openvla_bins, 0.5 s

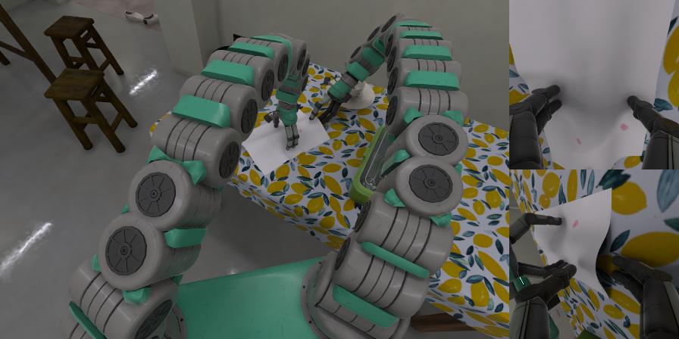R 234 -192 949, -55 70 46, 65 2 76, 50, tips 0 -34 146, 12 33 146, -12 33 146. L 106 -128 939, 1 56 83, -42 -75 51, 96, tips 0 57 145, 12 -56 147, -12 -56 147. Camera 731, 0 -55 -84

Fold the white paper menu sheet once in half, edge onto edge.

99 145 120 128 127 128 102 128 128 128 128 128 128 128 128 128 119 123 111 133 135 119 231 128 138 128 128 118 128 128 118 128
